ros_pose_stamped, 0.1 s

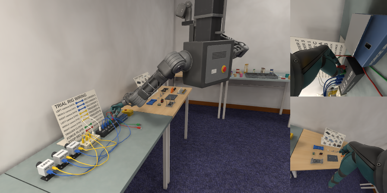R 399 -353 552, 0 0 -100, 100 0 0, 96, tips 15 -12 123, 21 106 124, 4 106 125, -13 107 122. L 565 426 78, -37 65 -67, -87 -50 0, 2, tips 17 -35 124, 16 -58 126, 7 -45 63, -10 -43 56. Base. Camera -694 1004 681, 77 -56 -30, -60 -80 -4
right_pose: {position: {x: 0.3990, y: -0.3526, z: 0.5525}, orientation: {x: -0.707, y: -0.707, z: 0.000, w: 0.000}}
right_gripper: {position: 0.0960}
right_thumb: {thumb_x: 0.0149, thumb_y: -0.0121, thumb_z: 0.1231}
right_index: {index_x: 0.0211, index_y: 0.1057, index_z: 0.1242}
right_middle: {middle_x: 0.0039, middle_y: 0.1063, middle_z: 0.1253}
right_ring: {ring_x: -0.0125, ring_y: 0.1067, ring_z: 0.1216}
left_pose: {position: {x: 0.5651, y: 0.4260, z: 0.0784}, orientation: {x: -0.789, y: 0.459, z: 0.355, w: 0.204}}
left_gripper: {position: 0.0017}
left_thumb: {thumb_x: 0.0171, thumb_y: -0.0348, thumb_z: 0.1242}
left_index: {index_x: 0.0158, index_y: -0.0581, index_z: 0.1255}
left_middle: {middle_x: 0.0068, middle_y: -0.0448, middle_z: 0.0630}
left_ring: {ring_x: -0.0101, ring_y: -0.0435, ring_z: 0.0558}
base: {forward: 0.0000, left: 0.0000, turn_left: 0.000}

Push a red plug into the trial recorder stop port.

right_pose: {position: {x: 0.3991, y: -0.3524, z: 0.5525}, orientation: {x: -0.707, y: -0.707, z: 0.000, w: 0.000}}
left_pose: {position: {x: 0.5653, y: 0.4264, z: 0.0727}, orientation: {x: -0.789, y: 0.459, z: 0.354, w: 0.204}}
left_gripper: {position: 0.0000}
left_thumb: {thumb_x: 0.0177, thumb_y: -0.0426, thumb_z: 0.1219}
left_index: {index_x: 0.0170, index_y: -0.0492, index_z: 0.1227}
left_middle: {middle_x: 0.0067, middle_y: -0.0448, middle_z: 0.0632}
left_ring: {ring_x: -0.0100, ring_y: -0.0437, ring_z: 0.0553}
base: {forward: 0.0001, left: 0.0000, turn_left: 0.000}
